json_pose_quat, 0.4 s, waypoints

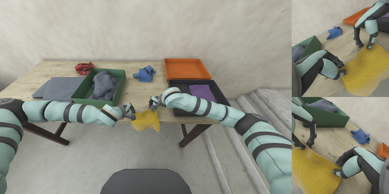R 487 -35 829, -15 22 -96, 95 29 -8, 18, tips 13 24 104, 18 55 106, 4 55 105. L 450 71 828, 2 -34 -94, -100 -4 0, 2, tips 13 -31 104, 18 -46 105, 4 -46 105. Base. Head 0 40. Camera 169 0 1319, 64 0 -77, 0 -100 0
{"right": {"position": [0.487, -0.035, 0.829], "rotation": [0.129, -0.594, -0.793, -0.043], "gripper": 0.018, "thumb": [0.013, 0.024, 0.104], "index": [0.018, 0.055, 0.106], "middle": [0.004, 0.055, 0.105]}, "left": {"position": [0.450, 0.071, 0.828], "rotation": [0.120, 0.711, -0.682, 0.126], "gripper": 0.002, "thumb": [0.013, -0.031, 0.104], "index": [0.018, -0.046, 0.105], "middle": [0.004, -0.046, 0.105]}, "base": [0.000, 0.000, 0.000], "head": [0.000, 0.699]}

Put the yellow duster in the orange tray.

{"right": {"position": [0.470, -0.034, 0.835], "rotation": [0.068, -0.596, -0.799, -0.043], "thumb": [0.013, 0.025, 0.104], "index": [0.018, 0.054, 0.105]}, "left": {"gripper": 0.000, "thumb": [0.013, -0.037, 0.102], "index": [0.017, -0.041, 0.103], "middle": [0.004, -0.043, 0.104]}}
